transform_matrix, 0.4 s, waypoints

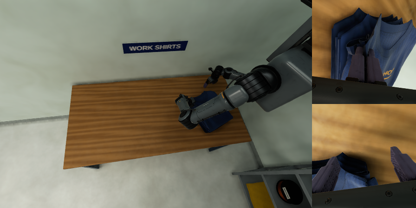R 361 -145 107, 0 0 -100, -1 -100 0, 94. L 273 119 97, 0 -64 -77, -1 -77 64, 8. Base. Camera -27 792 1271, 35 -28 -89, -50 -86 8
right matrix: 1.000 -0.008 0.000 0.361 -0.008 -1.000 0.001 -0.145 0.000 -0.001 -1.000 0.107; gripper: 0.094
left matrix: 1.000 -0.010 -0.003 0.273 -0.009 -0.766 -0.643 0.119 0.004 0.643 -0.766 0.097; gripper: 0.008
base: 0.000 0.000 0.000

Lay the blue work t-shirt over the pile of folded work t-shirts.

right matrix: 1.000 -0.010 -0.001 0.361 -0.010 -1.000 0.002 -0.145 -0.001 -0.002 -1.000 0.107
left matrix: 1.000 -0.008 -0.006 0.274 -0.009 -0.588 -0.809 0.119 0.003 0.809 -0.588 0.091; gripper: 0.007
